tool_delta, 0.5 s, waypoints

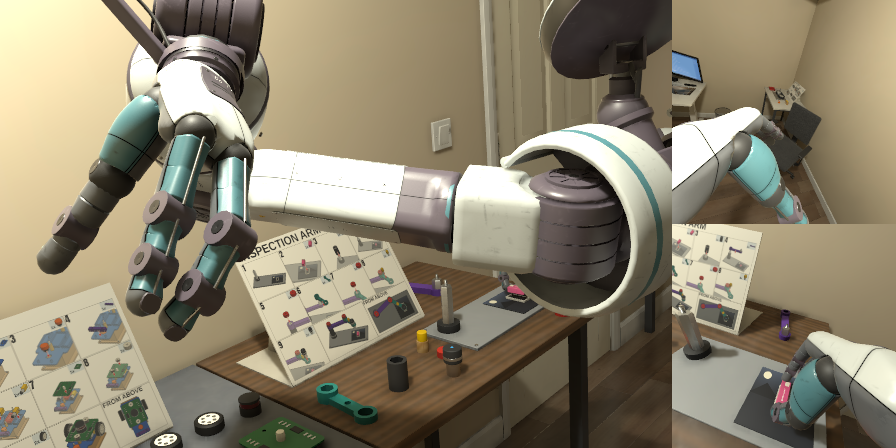R 368 669 1684, -24 94 -24, -70 0 72, 25, tips 21 26 153, 22 87 155, 9 56 79. L -157 136 432, -53 70 -48, -67 0 74, 119, tips 21 14 152, 30 -130 154, 6 -130 154. Base. Camera 720, -3 27 96, 99 10 0

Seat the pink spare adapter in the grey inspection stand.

R497500506499500499485t500504499i500496499m500499504 L500500500t500500500i500500500m500500500 B500500500
